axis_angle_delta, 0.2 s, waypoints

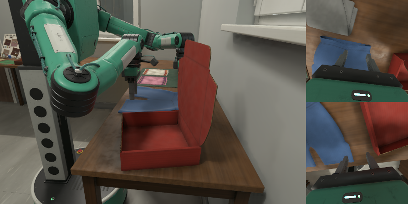R 371 -201 116, 0 0 -100, -7 -100 0, 57. L 595 -43 119, 0 0 -100, -7 -100 0, 59. Base. Camera 458 -975 404, 0 92 -39, 100 1 2

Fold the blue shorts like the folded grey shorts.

right position: -1.6 2.0 -1.1; rotation: 0.12 0.12 -0.99 0.5; gripper: 5.1
left position: -0.6 -1.6 -1.9; rotation: -0.01 0.02 -1.00 0.8; gripper: 5.3
